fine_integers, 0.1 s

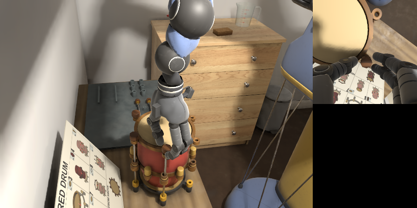R 739 176 274, 0 1 -100, -46 89 1, 32, tips 0 -28 177, 15 27 178, -15 27 178. Base. Camera 889 672 782, -19 -79 -58, -98 21 3
73931,17594,27350,-7382,30509,152,3201,0,-2783,17683,1517,2680,17798,-1517,2656,17803,0,0,0

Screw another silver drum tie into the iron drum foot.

74025,17637,27343,-14069,28090,178,3196,0,-2810,17691,1517,2742,17796,-1517,2646,17808,-1,0,1
